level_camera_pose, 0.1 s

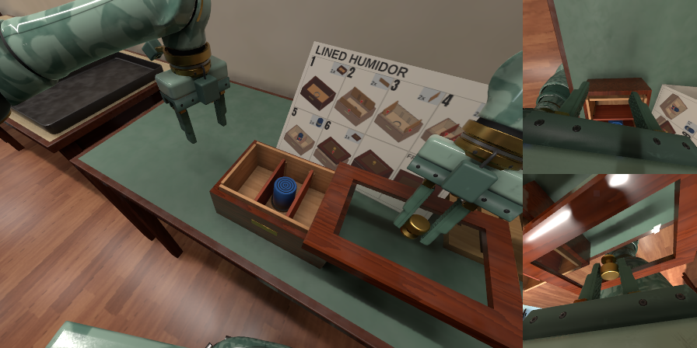R 223 290 139, -29 91 -30, 71 -1 -71, 27. L -112 279 353, 1 100 0, 70 0 72, 66. Base. Camera 469, 0 77 64, 100 0 0
R556572285471591470571499429027 L472570338501600500570500572066 B500500500

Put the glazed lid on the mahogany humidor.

R545572294471591471571500430017 L460568344500600500575500566066
